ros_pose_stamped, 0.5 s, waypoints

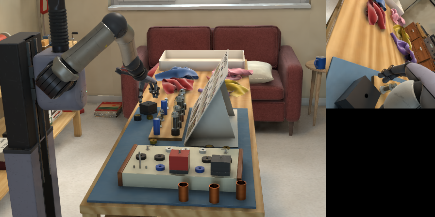R 325 255 77, 0 0 -100, 59 80 0, 72, tips 13 -3 104, 20 82 106, 5 82 106, -8 33 56. Base. Camera 667 -1799 718, -13 94 -31, 99 13 -3
pose: {position: {x: 0.3248, y: 0.2551, z: 0.0770}, orientation: {x: 0.313, y: 0.950, z: -0.002, w: 0.001}}
gripper: {position: 0.0724}
thumb: {thumb_x: 0.0129, thumb_y: -0.0032, thumb_z: 0.1045}
index: {index_x: 0.0197, index_y: 0.0819, index_z: 0.1059}
middle: {middle_x: 0.0050, middle_y: 0.0817, middle_z: 0.1055}
ring: {ring_x: -0.0080, ring_y: 0.0333, ring_z: 0.0559}
base: {forward: 0.0000, left: 0.0000, turn_left: 0.000}

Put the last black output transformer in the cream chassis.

pose: {position: {x: 0.3260, y: 0.2560, z: 0.0348}, orientation: {x: 0.317, y: 0.948, z: -0.001, w: 0.003}}
gripper: {position: 0.0741}
thumb: {thumb_x: 0.0130, thumb_y: -0.0043, thumb_z: 0.1045}
index: {index_x: 0.0196, index_y: 0.0818, index_z: 0.1059}
middle: {middle_x: 0.0050, middle_y: 0.0830, middle_z: 0.1054}
ring: {ring_x: -0.0081, ring_y: 0.0338, ring_z: 0.0566}
base: {forward: 0.0001, left: 0.0001, turn_left: 0.000}
